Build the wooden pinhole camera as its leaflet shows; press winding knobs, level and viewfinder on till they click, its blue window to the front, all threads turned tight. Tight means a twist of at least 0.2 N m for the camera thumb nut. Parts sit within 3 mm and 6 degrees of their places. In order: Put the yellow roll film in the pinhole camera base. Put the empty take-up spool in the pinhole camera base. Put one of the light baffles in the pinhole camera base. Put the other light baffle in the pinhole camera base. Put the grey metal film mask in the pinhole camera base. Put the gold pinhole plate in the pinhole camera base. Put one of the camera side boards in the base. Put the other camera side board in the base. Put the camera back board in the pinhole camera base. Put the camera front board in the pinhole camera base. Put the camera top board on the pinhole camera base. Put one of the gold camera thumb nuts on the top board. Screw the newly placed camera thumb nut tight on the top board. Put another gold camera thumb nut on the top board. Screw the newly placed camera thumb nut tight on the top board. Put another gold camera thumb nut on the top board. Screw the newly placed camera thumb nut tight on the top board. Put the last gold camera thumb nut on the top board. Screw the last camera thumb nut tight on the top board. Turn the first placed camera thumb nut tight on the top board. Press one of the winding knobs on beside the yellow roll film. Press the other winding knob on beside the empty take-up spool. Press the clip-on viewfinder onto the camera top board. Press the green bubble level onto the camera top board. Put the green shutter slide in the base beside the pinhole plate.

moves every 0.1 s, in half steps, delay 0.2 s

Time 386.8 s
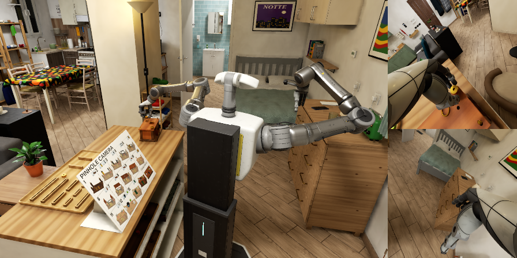C524 R651617587500600500549500587104t509490633i525612635m507613635r489613631e688604505 L409668675501600501597499474027t515471634i526428635m507428635r489457570e512605639

L497500500497396500500e436562510
L496502498497394500500
L496500498497394500500e394504508
L497500495497400500500
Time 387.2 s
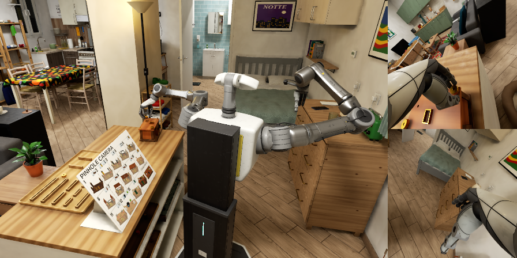C524 R651617587500600500549500587104t509490633i525612635m507613635r489613631e688605505 L409669675500600501591499542027t515471634i525428635m507427635r489457571e507623641

L498494497499436498500
L499494496499474498500
L502496496
hold
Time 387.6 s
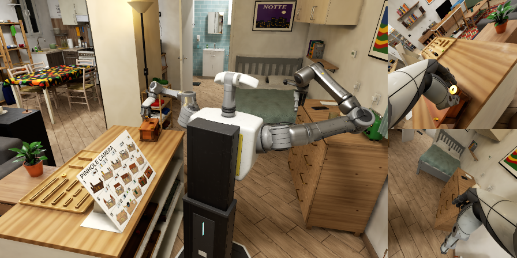C524 R650617587500600500549500587104t509490633i525612635m507613635r489613631e688604505 L409669675499600500548500588027t515471634i525428635m507427635r489457571e489623642

hold
hold
L500498497502502499500t500499500i500502500m500503500
L500498497502504499500t501495500i500505500m500507500
